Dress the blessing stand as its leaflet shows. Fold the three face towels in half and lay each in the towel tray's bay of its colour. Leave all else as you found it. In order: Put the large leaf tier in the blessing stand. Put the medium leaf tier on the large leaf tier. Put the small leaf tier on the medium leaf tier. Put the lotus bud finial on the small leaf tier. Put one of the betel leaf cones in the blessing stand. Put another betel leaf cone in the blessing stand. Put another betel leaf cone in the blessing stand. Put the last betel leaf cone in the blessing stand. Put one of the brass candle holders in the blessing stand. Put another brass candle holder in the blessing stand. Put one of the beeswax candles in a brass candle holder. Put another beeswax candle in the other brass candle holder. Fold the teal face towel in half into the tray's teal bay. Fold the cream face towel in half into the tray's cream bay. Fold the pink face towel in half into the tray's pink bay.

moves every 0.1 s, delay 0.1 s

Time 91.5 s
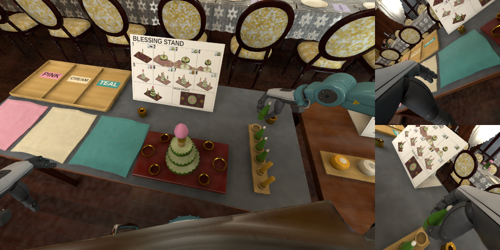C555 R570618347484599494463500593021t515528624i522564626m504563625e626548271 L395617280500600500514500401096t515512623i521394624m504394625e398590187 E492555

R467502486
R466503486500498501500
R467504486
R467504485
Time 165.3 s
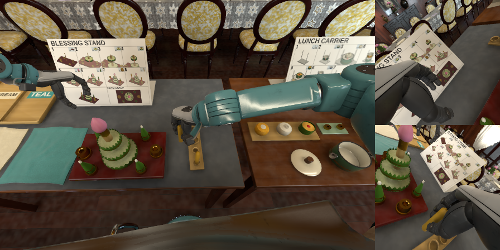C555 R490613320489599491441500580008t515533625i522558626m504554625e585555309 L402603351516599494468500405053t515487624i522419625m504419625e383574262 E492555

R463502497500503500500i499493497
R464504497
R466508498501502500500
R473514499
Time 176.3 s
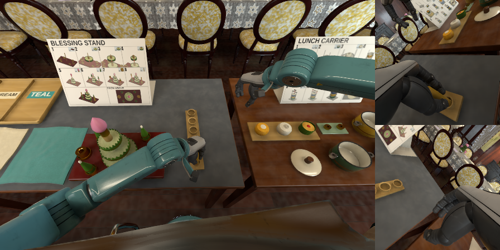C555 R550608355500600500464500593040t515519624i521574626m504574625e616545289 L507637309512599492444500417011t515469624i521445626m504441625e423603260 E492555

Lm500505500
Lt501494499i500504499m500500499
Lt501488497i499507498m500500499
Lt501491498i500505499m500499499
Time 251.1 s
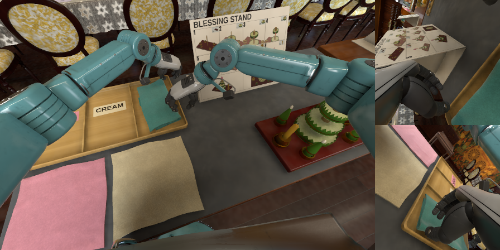C555 R493603341494599515401497484028t515525624i521568625m504568625e583553309 L479603382485591539407500463027t515474624i521432625m504432625e429557295 E492555

R505490486498498499500 L505489488496500499500
R505490486498498499500 L505489487496500499500
R505490486499498498500 L504490488496501498500
R505491487499498498500e506491499 L504491489496501498500
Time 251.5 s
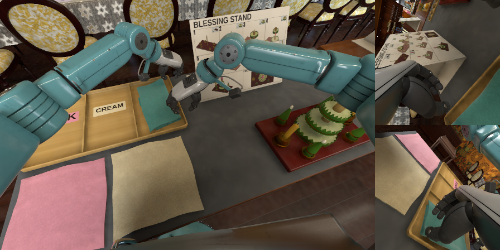C555 R495598335496599512402498481028t515525624i521568625m504568625e586551308 L481598377486593534407500464027t515474624i521432625m504432625e425556295 E492555

R503492489499498499500 L504492490496500499500
R503494492 L503494492
R502496495499499500500 L502496495498500499500
R501498498
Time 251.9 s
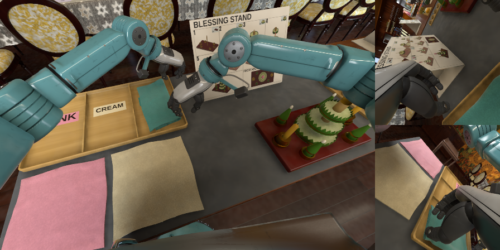C555 R497595330497599511402500479028t515525624i521568625m504568625e588548308 L483595372488595530407500464027t515474624i521432625m504432625e424555295 E492555

R500499499
L500500500
hold
hold
B499504500
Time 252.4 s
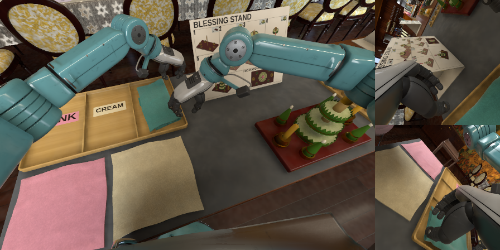C555 R497594329497599511402499478028t515525624i521568625m504568625e588548307 L483595372489595529406500465027t515474624i521432625m504432625e424555295 E492555

B497514499
B495528499
B492541498
B490551498
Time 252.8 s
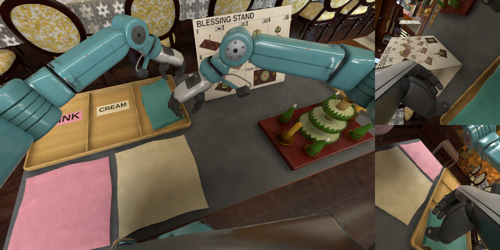C555 R497595329497599511402499478028t515525624i521568625m504568625e588548307 L483595372489595529407500465027t515474624i521432625m504432625e423555294 E492555

B489555498
B489555497
B490551497
B492544498
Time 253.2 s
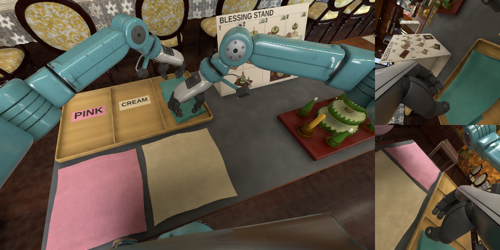C555 R497595329497599511402499478028t515525624i521568625m504568625e589548308 L483595372489595529407500465027t515474624i521432625m504432625e424555295 E492555

L501500500 B494532499
B497517499
hold
hold
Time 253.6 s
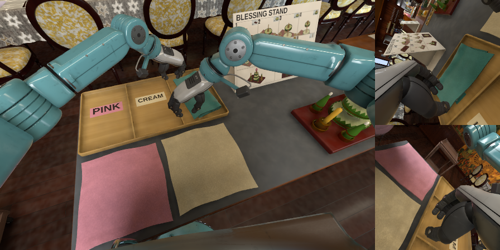C555 R498594329497599511402500478028t515525624i521568625m504568625e589548308 L483594372490595529406500465027t515474624i521432625m504432625e424555295 E492555

hold
hold
hold
hold
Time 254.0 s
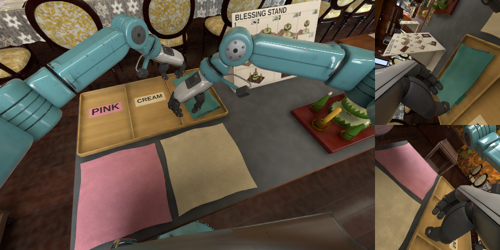C555 R497594329497599511402499478028t515525624i521568625m504568625e589548307 L483595372489595529406500465027t515474624i521432625m504432625e424555295 E492555

hold
R502501495t500494500i500506500m500506500 L502501495499500500500t500505500i500495500m500495500
R505503488499499500500t500492500i500508500m500508500 L505503489498500499500t500509500i500491500m500491500
R508505481 L508505481497500499500
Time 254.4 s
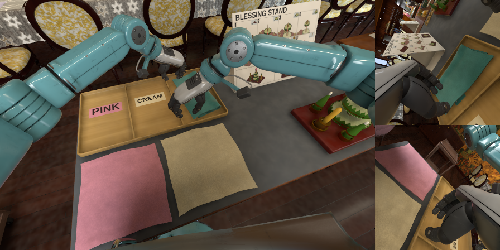C555 R498595328497599510402499478034t515523624i521571625m504571625e589548307 L484595370489595528407500465032t515477624i521430625m504430625e423555295 E492555

R510507476498498499500 L511507476496500498500
R512508472497498499500 L512508472495500498500
R513509470497498499500 L513508471495501498500
R513509469498498499500 L513509470494501498500
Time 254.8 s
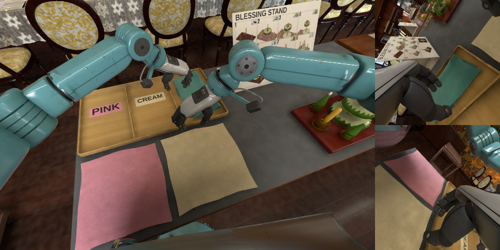C555 R503598317498600507403500476044t515518624i521576625m504576625e594549304 L489598360492597522406500465045t515483624i521423625m504423625e420558293 E492555

R513510469497498499500 L513510470494500498500
R513511470497498499500e514502490 L513511470494500498500
R513513470497498499500e513502490 L513512471494501498500
R513513471498498499500 L513514472494501498500
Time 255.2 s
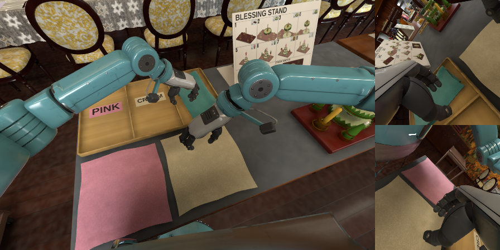C555 R508602304499600504404500473044t515518624i521576625m504576625e601551300 L494602347495599514406500465045t515483624i521423625m504423625e417563291 E492555

R512515471 L513515472495500498500
R512516471498499500500 L513516472495500498500
R512517472 L513517473494501498500e500510496
R512519474498499499500 L512519475494501498500
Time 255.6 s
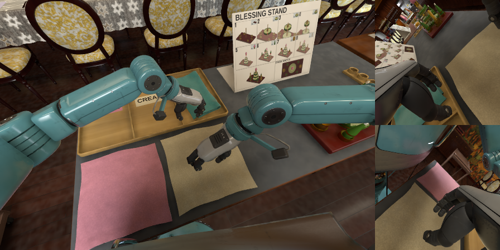C555 R513609291499600502404500471044t515518624i521576625m504576625e606553295 L500609335498600507406500466045t515483624i521423625m504423625e417568288 E492555

R511521475 L511521477494501498500
R508522481 L508523482
R506523487 L506522487
R503519493 L503518493
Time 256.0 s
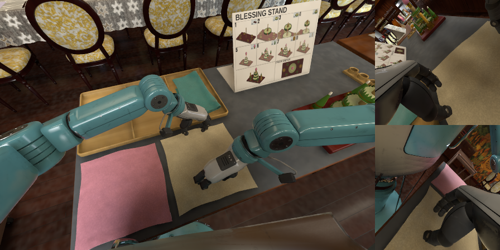C555 R517618282500600500404500470044t515518624i521576625m504576625e610558290 L504618326500600500406500467045t515483624i521423625m504423625e418573286 E492555

R502513496 L502514496
R501507499
R500502500
hold
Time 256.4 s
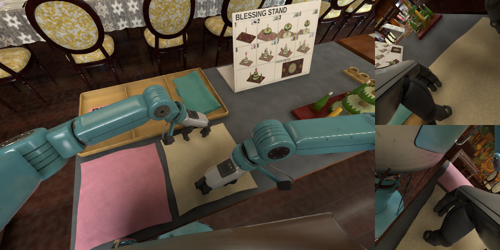C555 R518622281500600500404500471044t515518624i521576625m504576625e611560288 L505622324500600500406500467045t515483624i521423625m504423625e418576284 E492555

hold
R500500500
R500501500 L500501500
R500502500 L500502500
R500503500 L500503500
R500503500 L500502500
